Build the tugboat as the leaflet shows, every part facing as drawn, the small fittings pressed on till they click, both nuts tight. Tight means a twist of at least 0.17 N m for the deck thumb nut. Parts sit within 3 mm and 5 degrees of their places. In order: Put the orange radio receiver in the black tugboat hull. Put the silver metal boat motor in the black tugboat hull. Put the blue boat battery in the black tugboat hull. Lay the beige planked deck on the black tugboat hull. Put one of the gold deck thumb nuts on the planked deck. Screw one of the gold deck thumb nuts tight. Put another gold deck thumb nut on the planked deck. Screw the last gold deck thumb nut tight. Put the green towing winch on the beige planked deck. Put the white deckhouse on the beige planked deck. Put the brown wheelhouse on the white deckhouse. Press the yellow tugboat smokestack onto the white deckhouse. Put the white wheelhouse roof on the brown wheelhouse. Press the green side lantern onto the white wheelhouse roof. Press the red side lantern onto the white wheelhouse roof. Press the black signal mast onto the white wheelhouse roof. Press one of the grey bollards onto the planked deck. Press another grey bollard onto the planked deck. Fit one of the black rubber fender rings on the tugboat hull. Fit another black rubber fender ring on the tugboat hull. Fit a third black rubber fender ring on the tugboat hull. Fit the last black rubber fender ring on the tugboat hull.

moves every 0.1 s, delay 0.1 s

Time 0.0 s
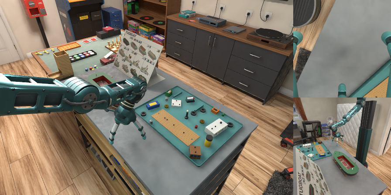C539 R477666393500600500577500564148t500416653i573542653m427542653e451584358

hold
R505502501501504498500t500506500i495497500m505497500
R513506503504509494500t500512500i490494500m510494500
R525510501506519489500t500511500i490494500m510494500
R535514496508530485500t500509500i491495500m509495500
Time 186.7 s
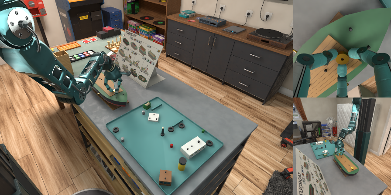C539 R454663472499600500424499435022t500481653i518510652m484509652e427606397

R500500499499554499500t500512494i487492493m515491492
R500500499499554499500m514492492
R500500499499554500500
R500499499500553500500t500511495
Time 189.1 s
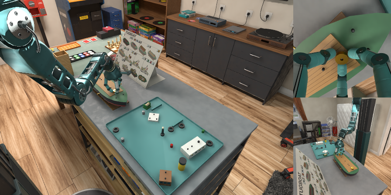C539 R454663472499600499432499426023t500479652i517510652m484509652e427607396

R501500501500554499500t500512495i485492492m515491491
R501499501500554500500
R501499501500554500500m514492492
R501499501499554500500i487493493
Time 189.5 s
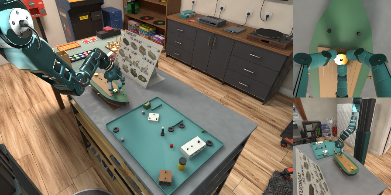C539 R454663472499600500400499494018t500481651i514508651m486508651e427600407

R501499500499552499500
R501499500499547500500
R501499500499542500500t500508496i489494494m511493494
R501499499499526500500t500503499i496498498m504497498
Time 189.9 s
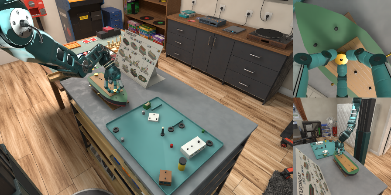C539 R454663472500600500416500554018t500481651i514508651m486508651e429590418

R501499499500507501500t500499500i501500500m499500500
R500499499500482501500t500499500
R500500499500461501500
R499500498500450501500
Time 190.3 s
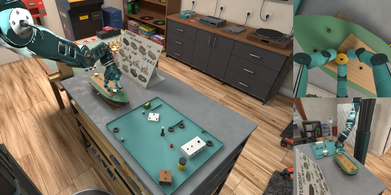C539 R454663472500600500419500559022t500479652i516510652m484509651e429590418

R500500499500447500500
R500500499501447500500
R500501500500447500500
R501501499500446500500i498499499
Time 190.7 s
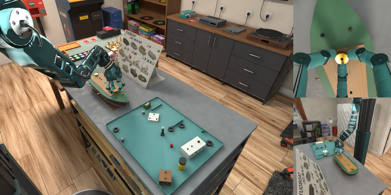C539 R454663472499600499400499497022t500479651i517510652m484509651e427600407

R501500499501446500500
R501500500501447501500
R500500500501448501500i497498499
R501500501501463500500
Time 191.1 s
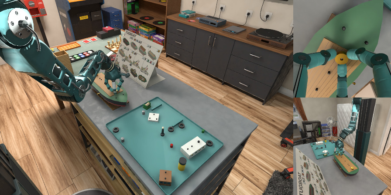C539 R454663472500600499430499428022t500479651i516509651m484509651e428607395

Rt500501500
hold
Rt500501500i497498498
Rt500499501i500500501m499501501
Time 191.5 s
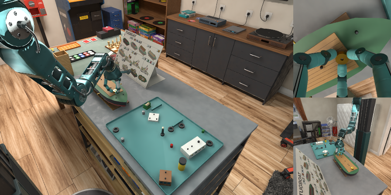C539 R454663472500600500457500410022t500480651i516509652m484509652e429608393

R500501501500501500500t500503501i501501501m498501501
R500501501500504500500
R500502500500520501500t500504500
R499501499499539501500t500502499i495497498m504497498
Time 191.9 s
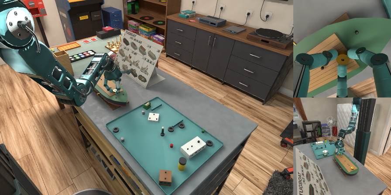C539 R454663472500600500453500412023t500482653i518510653m482510652e429608393

R499501499499550500500t500505497i490494496m509495496
R500501500499553500500t500509495i486492493m513492493
R500500500500553500500t500511494i485491492m513492493
R500500500500553500500t500512495m513492493
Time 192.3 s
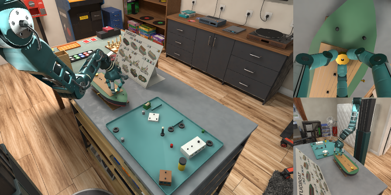C539 R454663472499600500407499463019t500483652i516509652m485509651e427605399

R499500500499553499500t500511495i485491492
R499500500499553500500m513492493
R499500500499550500500
R499500500499547500500
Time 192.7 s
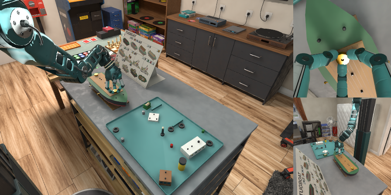C539 R454663472500600500407500537018t500483652i516509652m485508651e428595412

R499500500500536500500t500506497i492495496m507496497
Rt500501500i499499500m501500500
R499500500500495501500t500499500i501500500m499500500
R499500501500472501500t500498500i501501500m499501500
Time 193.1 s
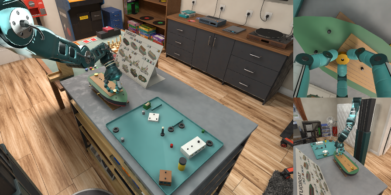C539 R455663472500600500427500568021t500482652i517510652m484509652e431585422

R499500500500457500500i501501499m499501499
R499500500500450500500
R500500500501447500500
R500500501501446500500
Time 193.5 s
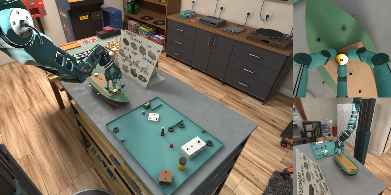C539 R454663472499600499401499517024t500479652i518510651m483510651e428595412

R501501500501447500500
R501501500501447500500t500501499
R500500499501447500500
R500500499501447500500i500500501
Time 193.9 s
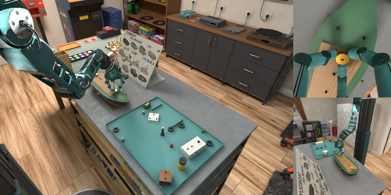C539 R454663472499600499418499443024t500480652i518511651m483510651e427605399

R501500500501454500500t500498501i499499501m500500502
R501500500501475500500i497498501m501500502
R501500500500500500500i496498500
R500500500500526500500i500500499m504498500
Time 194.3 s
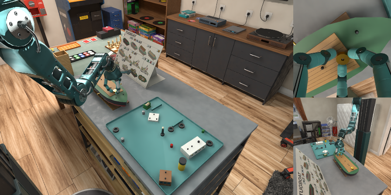C539 R454663472500600500452500412024t500478652i517510653m483510653e429608393

R499501500500544500500t500503499i495497498m504498498
R500501501500552500500t500509497i489494495m510494495
R501501501499553499500t500513494i484491491m515491491
R501500501499553499500
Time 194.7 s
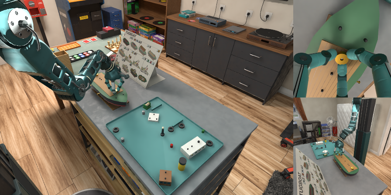C539 R454663472499600500412499453019t500481652i516509652m485508652e427606397

R500500500499554500500i485491491
R500500500499554500500t500510496
R500499500499552500500i485492492
R500499500499549500500
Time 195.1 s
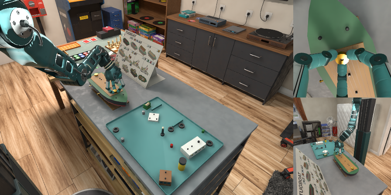C539 R454663472499600500407499536018t500481651i515509651m486508651e428594414

R500500500499545500500t500509496i487493493m512494493
R500499500499529500500t500504499i494497498m505497498
R500499499500509500500t500499500i501500500m499500500
R499499500500484500500
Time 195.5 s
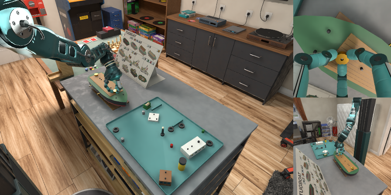C539 R454663472500600500430500571019t500481652i516509652m486508651e431583423

R499500500500465500500t500499500i501500500m499501500
R499500499500453500500
R500500499501449500500
R501500499501447500500t500500499i500500499
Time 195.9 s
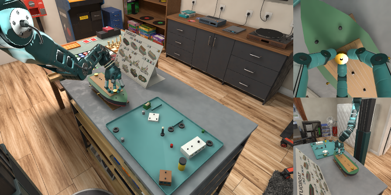C539 R454663472499600500404499527023t500479652i517510652m484509652e428593415

R501501500501447500500t500501499
R501501500500447499500
R500500499500447499500t500501500
R500500499501447500500
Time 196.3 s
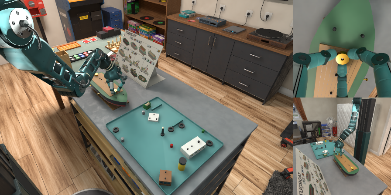C539 R454663472500600499412499453023t500479651i518510652m484509652e427604401

R501500499501448501500t500501500
R501500500501461500500
R501500501501481500500
Ri499499500
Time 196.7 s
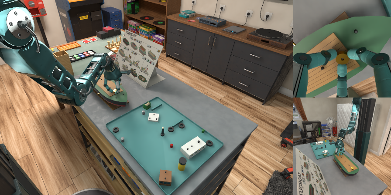C539 R454663472500600500456500410023t500480651i518510651m484509652e429608393

R500500500500499500500m501499499
Ri498499500
hold
Rt500498501i500500501m499501500
R501501500500502500500t500503501i501501501m498501501
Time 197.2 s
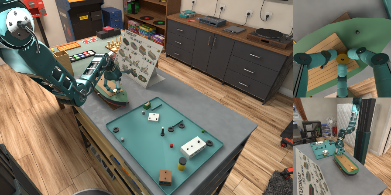C539 R454663472500600500458500409023t500480651i518510652m484510651e429608392

R501501500500503500500t500503501
R500500499499516500500t500504501
R500500499499535500500t500501499i496497498m503498499
R500501499499549500500t500506497i489494496m510494496
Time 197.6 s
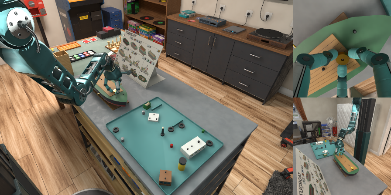C539 R454663472499600500437499423023t500482653i518511653m482510652e428607394

R500501499500553500500t500511494i484491492m515491492
R500501500500554499500t500513494i484491492m515491492
R500500500499554499500
R500500500499554500500m513492493
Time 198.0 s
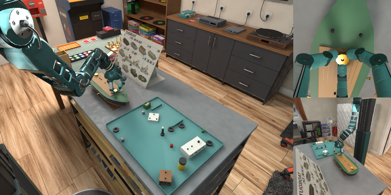C539 R454663472500600500401500488018t500483652i516509652m485509651e427601405

R500500500500553500500
R499500500500550500500
R499500500500547500500
R500500500500540500500t500508496i489493494m509494495
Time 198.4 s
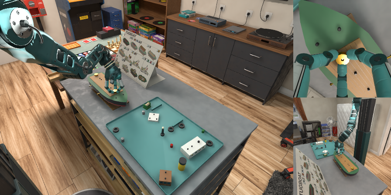C539 R455663472500600500414500550018t500483652i516509652m485509651e428592416

R500500500499522500500t500502499i497498499m503498499
R499500500499501500500t500499500i501500500m499500500
R499500500500478501500t500499500i501501500m499501500
R499500500501460501500t500498500i501501500m498501500
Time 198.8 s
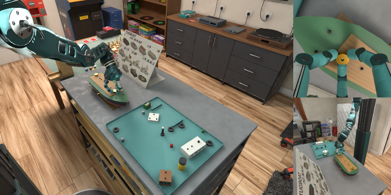C539 R454663472500600499427500568021t500481652i517510652m484509652e431583423

R500500500501450500500i501501500
R500500499500447499500
R501500499500446499500
R500500501501446500500t500502499m501500500
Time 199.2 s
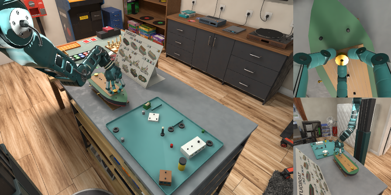C539 R455663471500600498400500495028t500476653i518510652m481511652e427600406

R499500503501446501500m502499499
R497501506502446501500t500506497m505497498
R495502508502445501500t500508497m509495498
R493501510503446501500t500510496m511494497
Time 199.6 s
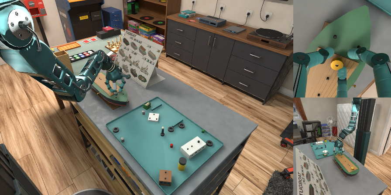C539 R456663469500600498424499435033t500474654i518510652m476514653e428606397

R493501510503463501500t500506498i498499499m505497498
Rt500498501i501501500m500500501
R498499501501497501500t500496501m498501501
Rt500497501i502501501
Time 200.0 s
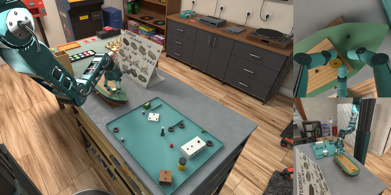C539 R455663472501600500457500410025t500480652i518510652m481511652e429608393

R499501501t500498501
Rt500499501
R499500501i498499500m502499500
R496500505500501500500t500499500i496497500m500500501
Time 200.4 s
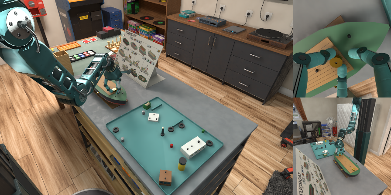C539 R455663472500600500457500410028t500477653i519511653m481511652e429608393

R492501510500502501500
R493501510i495497500
R498501505500502500500t500508497i492495496m510494496
R500501502500507500500t500517493i482490489m519489489
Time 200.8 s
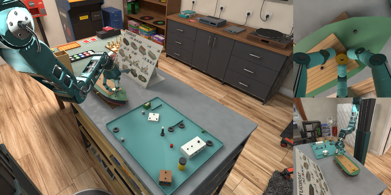C539 R452663475499600500456499410026t500477653i517510653m482511653e429607395

R500501501500514500500t500522489i474485481m526485482
R499500502500518500500t500518491m523486484
R499499502501519500500i475486483
R499499502501520500500
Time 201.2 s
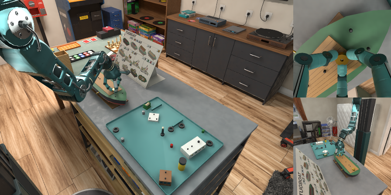C539 R453663475500600500437499423018t500483650i516509652m485509651e428606397

R498499502500520500500
R497499501500520500500t500515492
R496499501501520500500
R499500500500494500500
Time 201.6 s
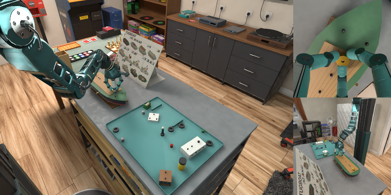C539 R453663475500600499420500440019t500486650i516509653m483510652e427605399

Rt500511493i473486482m527486483
R499500500i472486481m527486484
Rt500512493i473487481m527487483
Ri473487482m527487484
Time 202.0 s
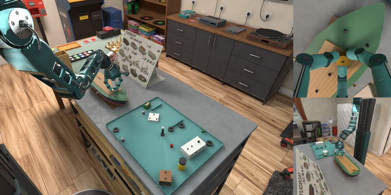C539 R453663475501600499426500432018t500485650i516509652m483510651e427605399

Rt500507496i484493491m516492492
Rt500501500i498499500m502499500
Rt500499500i501500500m499500500
Rt500498500i502501500m499501500
Rm498501500
Rt500499500i502501500
Rt500499500
